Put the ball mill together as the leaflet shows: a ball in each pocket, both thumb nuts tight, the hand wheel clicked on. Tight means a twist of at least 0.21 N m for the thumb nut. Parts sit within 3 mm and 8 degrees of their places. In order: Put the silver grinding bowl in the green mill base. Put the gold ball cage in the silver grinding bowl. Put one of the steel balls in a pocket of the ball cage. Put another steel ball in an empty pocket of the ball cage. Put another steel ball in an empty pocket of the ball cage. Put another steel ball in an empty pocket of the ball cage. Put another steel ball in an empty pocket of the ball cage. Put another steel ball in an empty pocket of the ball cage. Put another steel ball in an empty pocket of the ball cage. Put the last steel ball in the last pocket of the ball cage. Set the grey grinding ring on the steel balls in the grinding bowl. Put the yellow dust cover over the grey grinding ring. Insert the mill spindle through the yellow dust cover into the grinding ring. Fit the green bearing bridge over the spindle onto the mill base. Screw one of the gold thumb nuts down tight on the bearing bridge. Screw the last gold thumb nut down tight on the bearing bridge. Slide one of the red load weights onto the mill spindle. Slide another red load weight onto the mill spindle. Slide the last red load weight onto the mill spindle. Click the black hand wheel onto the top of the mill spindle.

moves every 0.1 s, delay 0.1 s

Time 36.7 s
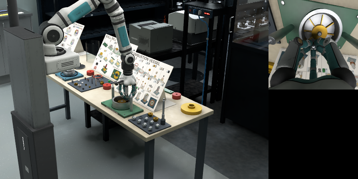C523 R493728762500600500514500599019t500483646i517494646m511515646r490514646l484495646e461570748

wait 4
R500499498t500512493m491486491r510485490l516504491
hold
hold
hold
R499499500t500506497i492503496m495493496r505492495l508502496
R498499500t500501500i499500500m500499500r500499500l501500500
R499498499t500499500i501500500m500501500r500501500l499500500
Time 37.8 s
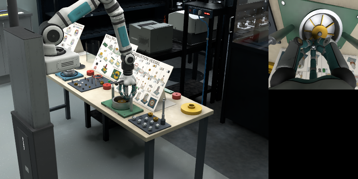C523 R493728762500600500514500599020t500482646i517494646m511515646r489514646l483494646e461570748

Rm500501500r500501500
R500499499t500499499i500500499m500500499r500501499l500500499
R500498499t500498500i501499500m501501500r499502500l498499500
R499489499t500494500i506498500m504505500r496505500l494498500
R499477498t500492501i508498501m505507501r495506501l492497501
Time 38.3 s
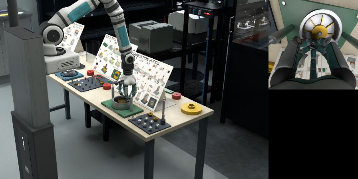C523 R493727762500600500514500599024t500480646i519494646m512516646r488517646l482494646e461569747

R501463493r496505500
R503455484l495499500
R506459472i502499500l498500500
R508468461
R510480453
